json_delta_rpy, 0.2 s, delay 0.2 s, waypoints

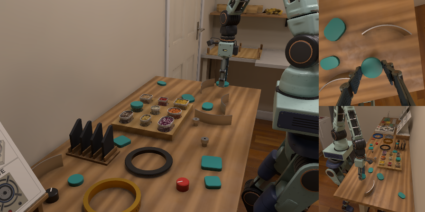R 324 -243 81, 1 0 -100, 1 -100 0, 59. Base. Camera 149 1008 496, 33 -85 -41, -93 -37 0

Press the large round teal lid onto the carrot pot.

{"arm": {"position": {"x": 26.6, "y": 67.4, "z": 15.2}, "rotation": {"roll": 0.2, "pitch": 0.6, "yaw": 0.0}, "grip": 0.35}, "base": {"forward": 0.2, "left": -0.1, "turn_left": 0.0}}
